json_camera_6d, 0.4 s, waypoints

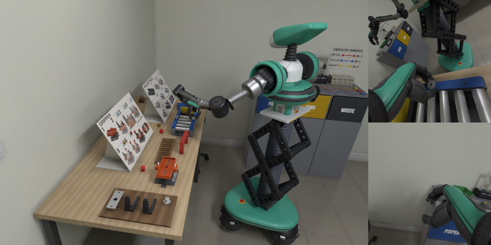R 613 -389 2150, -37 46 81, 36 -73 58, 36, tips 15 21 124, 24 73 125, 6 73 125, -10 40 66, -21 39 60. L 63 -33 1711, -3 87 48, -97 10 -23, 17, tips 14 -31 124, 24 -64 125, 6 -61 124, -10 -43 56, -22 -42 51. Base. Camera 1686, 3 -88 -47
{"right": {"position": [0.613, -0.389, 2.150], "rotation": [-0.855, -0.508, -0.108, 0.360, -0.729, 0.582], "gripper": 0.036, "thumb": [0.015, 0.021, 0.124], "index": [0.024, 0.073, 0.125], "middle": [0.006, 0.073, 0.125], "ring": [-0.010, 0.040, 0.066], "little": [-0.021, 0.039, 0.060]}, "left": {"position": [0.063, -0.033, 1.711], "rotation": [0.251, 0.475, -0.844, -0.967, 0.095, -0.234], "gripper": 0.017, "thumb": [0.014, -0.031, 0.124], "index": [0.024, -0.064, 0.125], "middle": [0.006, -0.061, 0.124], "ring": [-0.010, -0.043, 0.056], "little": [-0.022, -0.042, 0.051]}, "base": [0.000, 0.000, 0.000]}

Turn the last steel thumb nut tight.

{"right": {"position": [0.614, -0.389, 2.149], "rotation": [-0.854, -0.508, -0.109, 0.360, -0.730, 0.581], "gripper": 0.036, "thumb": [0.015, 0.021, 0.124], "index": [0.024, 0.073, 0.125], "middle": [0.006, 0.072, 0.125], "ring": [-0.010, 0.040, 0.066], "little": [-0.021, 0.039, 0.060]}, "left": {"position": [0.066, -0.033, 1.709], "rotation": [0.081, 0.472, -0.878, -0.996, 0.012, -0.086], "gripper": 0.002, "thumb": [0.017, -0.048, 0.118], "index": [0.022, -0.055, 0.122], "middle": [0.006, -0.055, 0.122], "ring": [-0.010, -0.044, 0.055], "little": [-0.021, -0.041, 0.052]}, "base": [0.000, 0.000, 0.000]}
